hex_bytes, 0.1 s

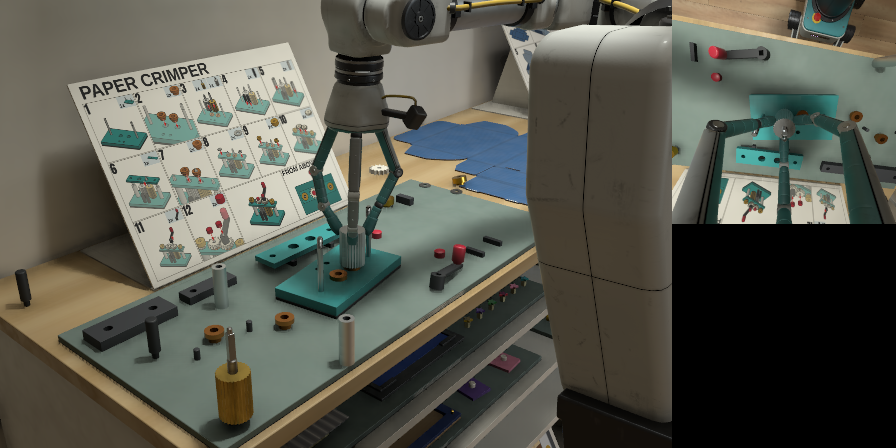R 19 402 895, -4 100 0, -89 -3 -46, 30, tips 0 -21 199, 19 11 199, -18 11 199. Base. Camera 485, 0 40 92, 100 1 0

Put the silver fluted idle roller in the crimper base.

800800800800800800D028007F3800800800800800800800800800800
